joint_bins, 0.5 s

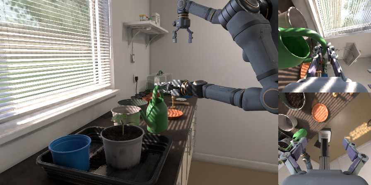R joints 96 -22 20 2 -116 23, 625 15 497, 0 0 -100, 0 -100 0, 106. L joints -37 -3 128 -81 -21 -21, 450 298 260, 92 38 -7, 12 -13 98, 13. Torso joints 945. Camera -396 807 425, 89 -42 -19, -43 -90 -1

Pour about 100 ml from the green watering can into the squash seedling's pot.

128 128 129 128 128 128 255 124 140 136 137 124 134 0 128
